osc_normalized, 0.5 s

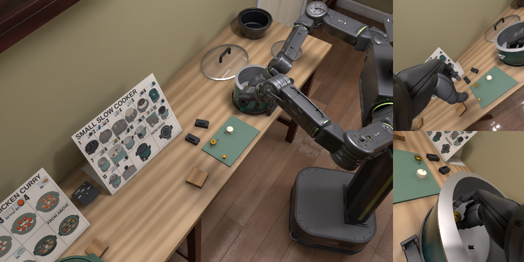R 544 -79 69, -1 16 -99, 100 8 0, 7, tips -2 26 105, 28 53 105, 5 38 59, -9 35 52, -18 34 47. L 563 199 320, -1 -1 -100, -87 49 0, 20, tips 13 -17 104, 13 -62 105, 6 -37 62, -9 -34 55, -19 -34 49. Base. Camera 568 1144 1399, 12 -59 -80, -98 -19 0

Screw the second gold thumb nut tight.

[0.000, 0.000, 0.000, 0.000, 0.000, 0.000, 1.00, 0.071, 0.036, -0.013, -0.039, -0.044, -0.020, 0.000, 0.000, 0.000, 0.000, 0.000, 0.000, 0.000, 0.000, 0.000, 0.000, 0.000, 0.000, 0.000, 0.000, 0.000, 0.51, 0.000, 0.000, 0.000, 0.000, 0.000, 0.000, 0.000, 0.000, 0.000, 0.000, 0.000, 0.000, 0.000, 0.000, 0.000, 0.000, 0.000, 0.000]
